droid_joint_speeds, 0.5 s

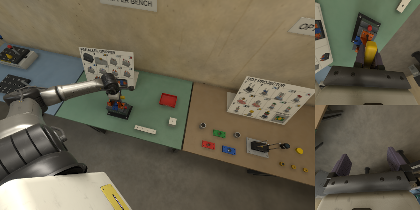R joints -32 103 8 120 88 -63 35, 368 -456 409, 0 0 -100, 0 -100 0, 94. L joints -21 62 -3 107 -124 76 150, 308 499 220, -1 0 -100, -73 -69 0, 17. Torso joints 673. Base. Head 45 64. Camera 204 44 941, 31 31 -90, 71 -71 0

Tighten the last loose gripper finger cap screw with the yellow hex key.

[0.01, 0.00, 0.00, 0.00, 0.00, -0.01, 0.00, 0.00, 0.10, 0.32, -0.39, 0.02, 0.14, -0.33, -1.96, 0.92, -0.001, 0.000, 0.000, 0.000, 0.00, 0.00]
